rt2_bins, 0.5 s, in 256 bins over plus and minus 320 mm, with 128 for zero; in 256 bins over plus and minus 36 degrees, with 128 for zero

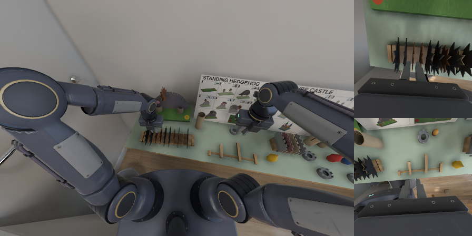R 293 -283 226, 0 0 -100, -19 -98 0, 16. L 372 125 103, 0 -1 -100, -9 -100 1, 13. Base. Head 0 54. Camera 44 -1 682, 58 0 -81, 0 -100 0

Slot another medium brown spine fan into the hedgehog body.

0 128 128 128 128 128 128 217 128 128 118 129 129 129 255 128 128 128 128 128
